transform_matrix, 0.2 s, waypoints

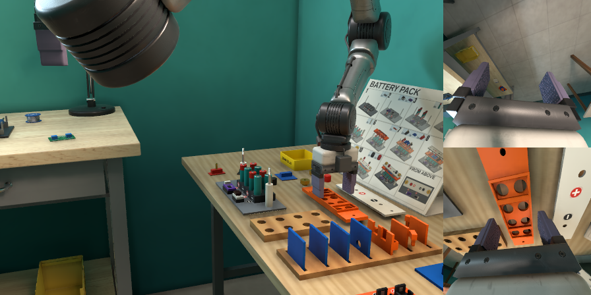R 34 -226 49, 0 0 -100, -86 -50 0, 71. L 442 193 394, 0 0 -100, 0 100 0, 94. Base. Camera 56 836 439, 22 -94 -26, -97 -23 -1
right matrix: 0.504 -0.864 -0.002 0.034 -0.864 -0.504 0.003 -0.226 -0.004 0.001 -1.000 0.049; gripper: 0.071
left matrix: -1.000 0.000 0.000 0.442 0.000 1.000 0.000 0.193 0.000 0.000 -1.000 0.394; gripper: 0.094
base: 0.000 0.000 0.000

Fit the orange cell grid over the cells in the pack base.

right matrix: 0.504 -0.864 -0.003 0.035 -0.864 -0.504 0.003 -0.229 -0.004 0.001 -1.000 0.037
